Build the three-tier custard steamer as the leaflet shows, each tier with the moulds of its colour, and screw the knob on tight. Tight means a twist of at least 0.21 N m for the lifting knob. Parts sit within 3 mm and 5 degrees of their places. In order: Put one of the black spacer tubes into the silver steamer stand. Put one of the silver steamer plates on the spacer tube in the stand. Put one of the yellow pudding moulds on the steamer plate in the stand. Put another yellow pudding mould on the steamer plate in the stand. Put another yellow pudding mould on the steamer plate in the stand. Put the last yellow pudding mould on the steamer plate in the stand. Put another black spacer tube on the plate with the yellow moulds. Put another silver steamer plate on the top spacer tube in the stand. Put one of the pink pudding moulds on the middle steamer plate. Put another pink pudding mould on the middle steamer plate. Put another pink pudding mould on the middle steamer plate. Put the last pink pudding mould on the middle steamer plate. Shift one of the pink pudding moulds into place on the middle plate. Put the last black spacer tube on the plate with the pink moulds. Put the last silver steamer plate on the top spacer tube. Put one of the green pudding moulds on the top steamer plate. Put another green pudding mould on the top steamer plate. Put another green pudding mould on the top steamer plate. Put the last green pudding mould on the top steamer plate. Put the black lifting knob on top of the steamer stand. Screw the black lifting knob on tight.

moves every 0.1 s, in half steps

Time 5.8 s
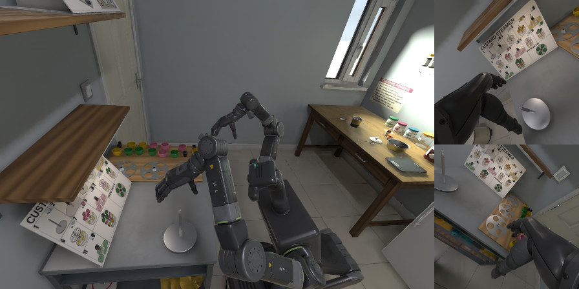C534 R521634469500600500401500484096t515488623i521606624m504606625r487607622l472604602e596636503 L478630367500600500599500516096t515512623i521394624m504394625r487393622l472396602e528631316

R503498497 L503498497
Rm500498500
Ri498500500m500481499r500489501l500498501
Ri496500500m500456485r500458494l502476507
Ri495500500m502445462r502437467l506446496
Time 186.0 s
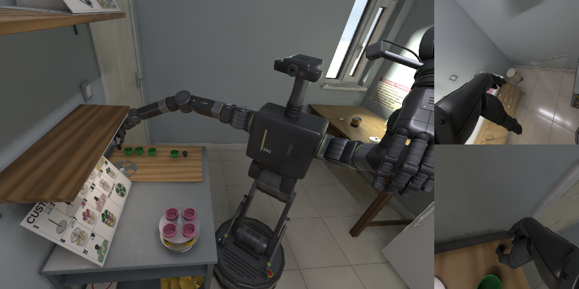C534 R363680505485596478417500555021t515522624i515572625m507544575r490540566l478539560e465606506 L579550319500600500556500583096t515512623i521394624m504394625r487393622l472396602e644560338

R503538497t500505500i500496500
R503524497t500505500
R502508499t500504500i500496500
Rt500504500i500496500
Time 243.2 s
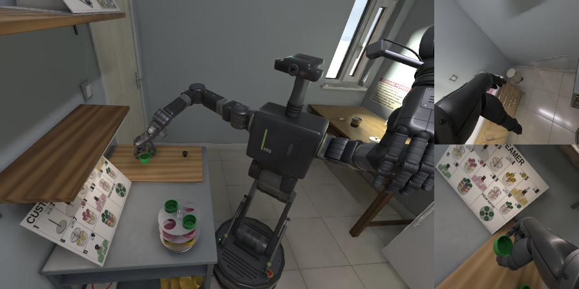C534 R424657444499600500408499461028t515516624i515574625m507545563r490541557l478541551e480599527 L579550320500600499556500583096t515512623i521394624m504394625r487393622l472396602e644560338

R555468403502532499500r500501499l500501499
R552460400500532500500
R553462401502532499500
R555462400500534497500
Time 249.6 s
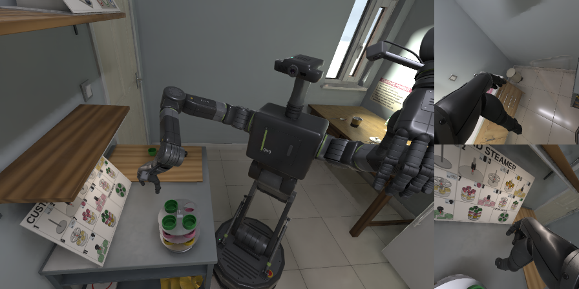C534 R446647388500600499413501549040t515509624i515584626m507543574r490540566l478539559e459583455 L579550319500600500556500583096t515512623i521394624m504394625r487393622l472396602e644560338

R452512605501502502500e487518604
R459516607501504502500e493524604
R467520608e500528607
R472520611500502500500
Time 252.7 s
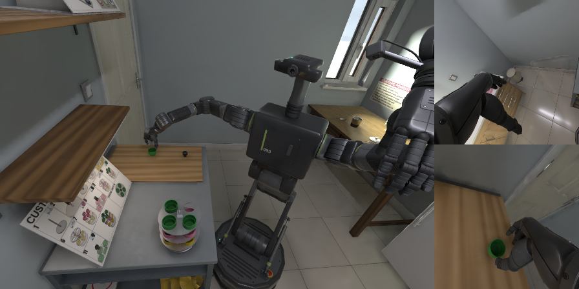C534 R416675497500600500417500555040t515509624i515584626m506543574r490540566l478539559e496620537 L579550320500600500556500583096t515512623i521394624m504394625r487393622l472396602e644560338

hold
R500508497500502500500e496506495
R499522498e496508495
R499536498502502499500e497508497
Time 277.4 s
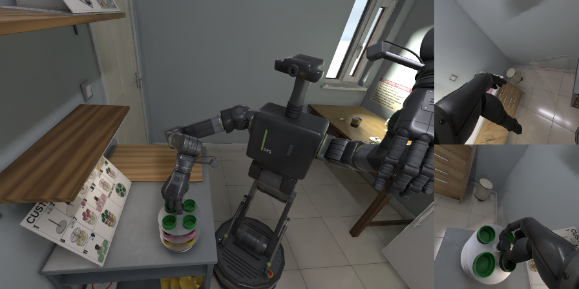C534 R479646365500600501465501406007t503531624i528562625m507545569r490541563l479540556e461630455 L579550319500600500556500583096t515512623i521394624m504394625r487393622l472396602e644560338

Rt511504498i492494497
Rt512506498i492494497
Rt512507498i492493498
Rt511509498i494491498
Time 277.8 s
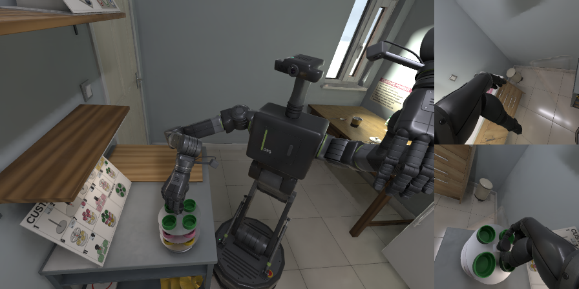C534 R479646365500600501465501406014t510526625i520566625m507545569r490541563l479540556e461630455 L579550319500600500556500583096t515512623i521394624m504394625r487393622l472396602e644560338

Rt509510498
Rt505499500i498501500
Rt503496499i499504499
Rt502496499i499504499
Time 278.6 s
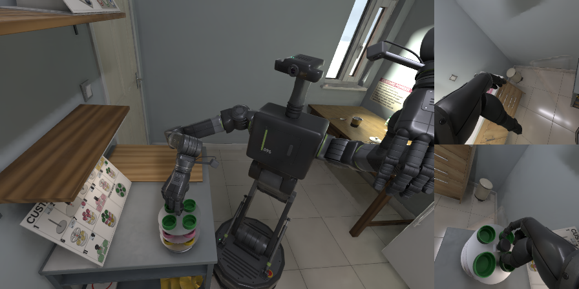C534 R479646365500600501465501406016t502524624i529567625m507545569r490541563l479540556e461630455 L579550319500600500556500583096t515512623i521394624m504394625r487393622l472396602e644560338

Rt493509500i507492500
Rt502510500i499491499
Rt508511499i494489497
Rt509507500i494492498
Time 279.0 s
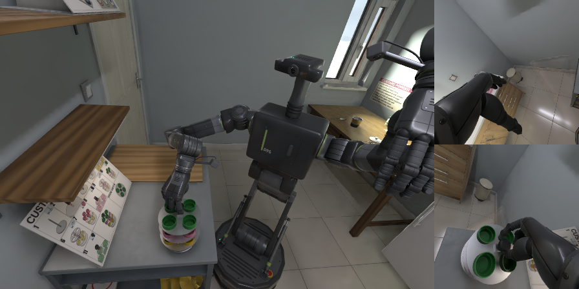C534 R479646365500600501465501406003t500534624i532559625m507545569r490541563l479540556e461630455 L579550319500600500556500583096t515512623i521394624m504394625r487393622l472396602e644560338

Rt507504500
Rt508503500i494494498
Rt509503499i493494498
Rt511504498i492495497
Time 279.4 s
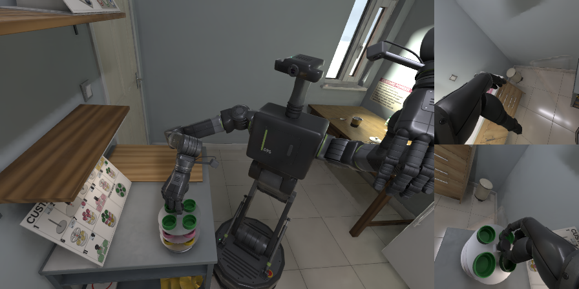C534 R479646365500600501465501406008t503530625i527562626m507545569r490541563l479540556e461630455 L579550319500600500556500583096t515512623i521394624m504394625r487393622l472396602e644560338

Rt512505498i492494497
Rt512507498i492493497
Rt512508497i493492497
hold
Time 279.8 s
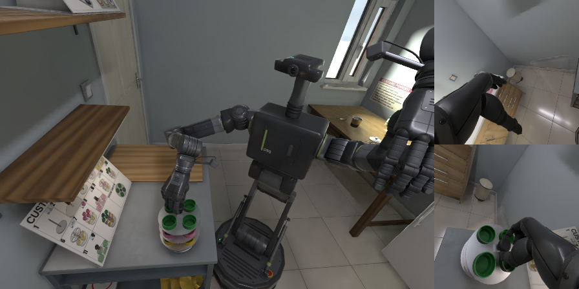C534 R479646365500600501465501406015t513525624i517566625m507545569r490541563l479540556e461630455 L579550319500600500556500583096t515512623i521394624m504394625r487393622l472396602e644560338

Rt506500500i497501500
Rt503498500i498503500
Rt502496500i498505500
Rt498497500i501503500
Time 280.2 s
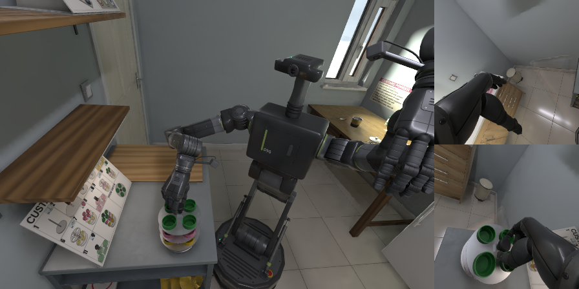C534 R479646365500600501465501406020t517522624i514570625m507545569r490541563l479540556e461630455 L579550319500600500556500583096t515512623i521394624m504394625r487393622l472396602e644560338

Rt491499500i509501500
Rt483504500i515496500
Rt482508500i517492500
Rt489509500i510491500
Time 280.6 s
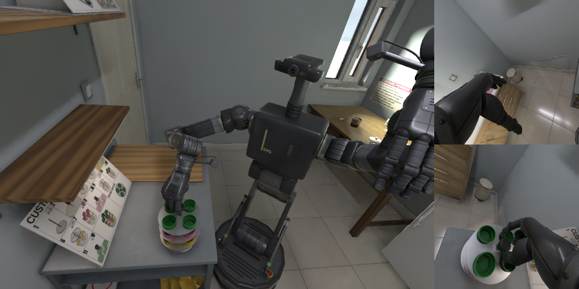C534 R479646365500600501465501406014t499526625i532566626m507545569r490541563l479540556e461630455 L579550319500600500556500583096t515512623i521394624m504394625r487393622l472396602e644560338

Rt499510500i502491499
Rt506511499i495490498
Rt508510499i493490497
Rt509506500i494493498
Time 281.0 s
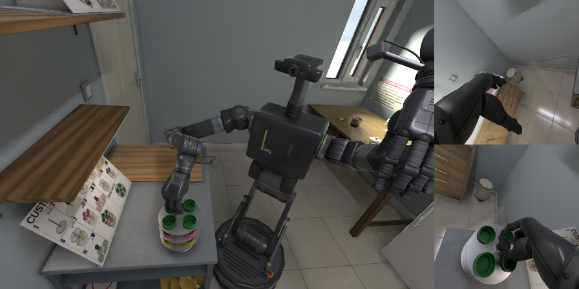C534 R479646365500600501465501406002t500534624i531560625m507545569r490541563l479540556e461630455 L579550319500600500556500583096t515512623i521394624m504394625r487393622l472396602e644560338

Rt508503500
Rt509503499i494494497
Rt511504498i493495497
Rt512504498i492494497
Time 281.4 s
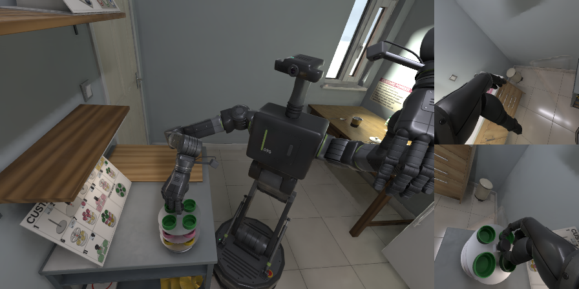C534 R479646365500600501465501406009t505529624i526563625m507545569r490541563l479540556e461630455 L579550319500600500556500583096t515512623i521394624m504394625r487393622l472396602e644560338

Rt512506498i492493497
Rt512507498i493492497
Rt510509498i494491498
Rt509510498
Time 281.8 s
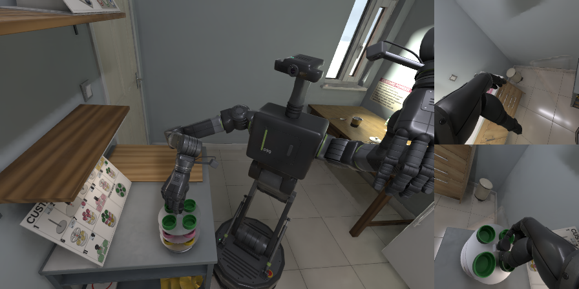C534 R479646366500600501465501406015t514525625i516567625m507545569r490541563l479540556e461630455 L579550319500600500556500583096t515512623i521394624m504394625r487393622l472396602e644560338

Rt504499500i497502500
Rt503496500i499504500
Rt500495500
Rt494497500i506502500
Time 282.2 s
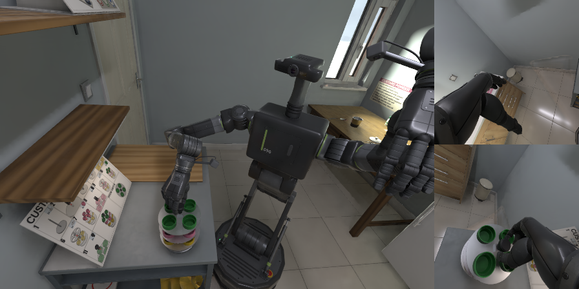C534 R479646365500600501465501406020t517522625i515570626m507545569r490541563l479540556e461630455 L579550319500600500556500583096t515512623i521394624m504394625r487393622l472396602e644560338

Rt486502500i513498500
Rt482507500i517494500
Rt486509499i513492499
Rt494509499i505491499
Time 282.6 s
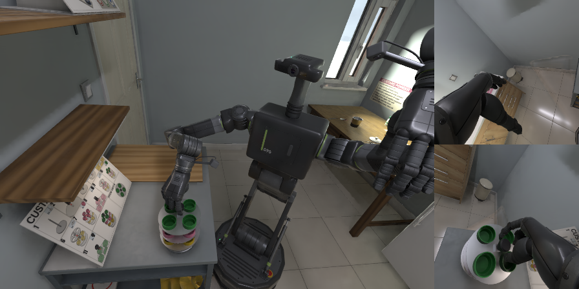C534 R479646365500600501465501406011t498528624i533564625m507545569r490541563l479540556e461630455 L579550319500600500556500583096t515512623i521394624m504394625r487393622l472396602e644560338

Rt503510499i497490498
Rt508511500i494490498
Rt509506500
Ri495494498
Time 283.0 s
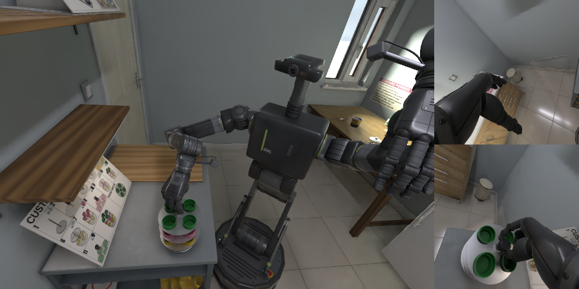C534 R479646365500600501465501406003t501533624i531559625m507545569r490541563l479540556e461630455 L579550319500600500556500583096t515512623i521394624m504394625r487393622l472396602e644560338

Rt509503500i494494498
Rt510504499i493495497
Rt511504498i492495497
Rt512505498i491494497
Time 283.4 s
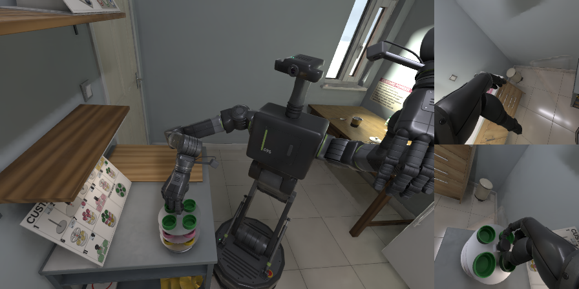C534 R479646365500600501465501406011t506528624i525564625m507545569r490541563l479540556e461630455 L579550319500600500556500583096t515512623i521394624m504394625r487393622l472396602e644560338

Rt512507498i492493498
Rt511509498i493492498
Rt509510498
Rt505500500i497501500
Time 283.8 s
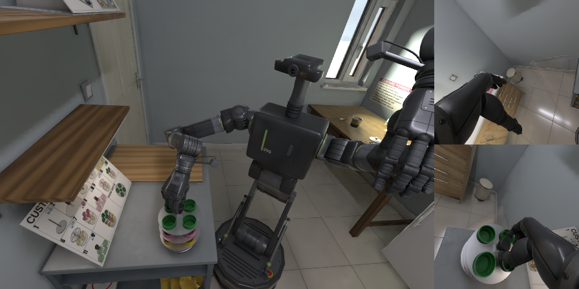C534 R479646366500600501465501406015t515525625i515567625m507545569r490541563l479540556e461630455 L579550319500600500556500583096t515512623i521394624m504394625r487393622l472396602e644560338

Rt503497500i499503500
Rt502495500i499504500
Rt498497499i503503499
R501500502t489500500i510500500
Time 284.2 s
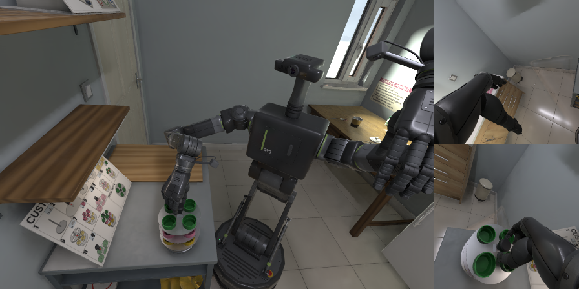C534 R479646365500600501465501406021t515521624i516571625m507545569r490541563l479540556e461630455 L579550319500600500556500583096t515512623i521394624m504394625r487393622l472396602e644560338

Rt482505500i516495500
Rt483508500i516492500
Rt491509499i509492499
Rt500510500i500491499
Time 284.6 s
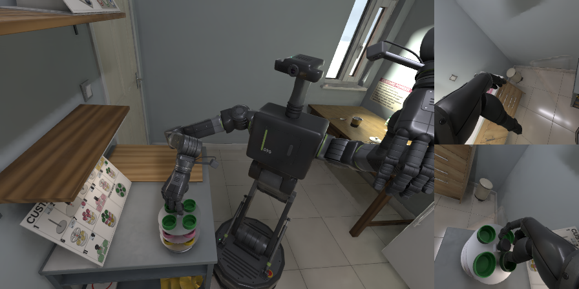C534 R479646365500600501465501406009t497529624i534562625m507545569r490541563l479540556e461630455 L579550319500600500556500583096t515512623i521394624m504394625r487393622l472396602e644560338

Rt507511499i494490498
Rt508510499i493490498
Rt508504500i495493498
Rt508503500i495494498
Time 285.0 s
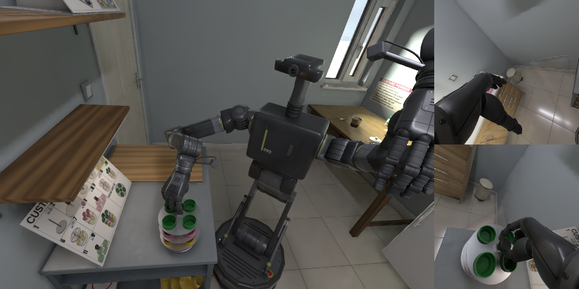C534 R479646365500600501465501406004t501533624i530560625m507545569r490541563l479540556e461630455 L579550319500600500556500583096t515512623i521394624m504394625r487393622l472396602e644560338

Rt510503499i494495497
Rt510504498i492495497
Rt512504498i492494497
Rt512506498i492493497
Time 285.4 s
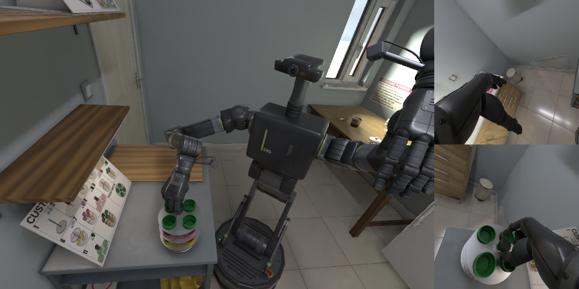C534 R479647365500600501465501406012t507528624i523565625m507545569r490541563l479540556e461630455 L579550319500600500556500583096t515512623i521394624m504394625r487393622l472396602e644560338

Rt512508498i493492498
Rt510509498i494491498
Rt508510498
Rt504498500i498502500
